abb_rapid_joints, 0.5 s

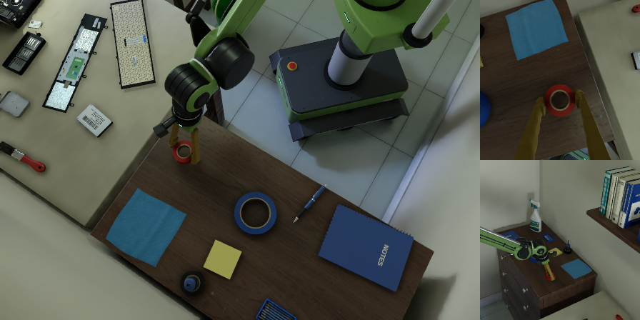R joints -31 35 124 2 72 -10, 770 447 905, 23 19 -95, 65 -76 0, 61. Torso joints 180. Camera 673 764 1826, -5 -27 -96, -98 22 -2
MoveAbsJ [-31.0,35.5,123.5,2.2,72.1,-9.9], vmax, fine, tool0;
g_MoveTo 60.6;
Set_torso [180.0];

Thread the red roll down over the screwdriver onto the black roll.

MoveAbsJ [-35.5,36.1,111.2,1.0,70.6,-5.1], vmax, fine, tool0;
g_MoveTo 46.3;
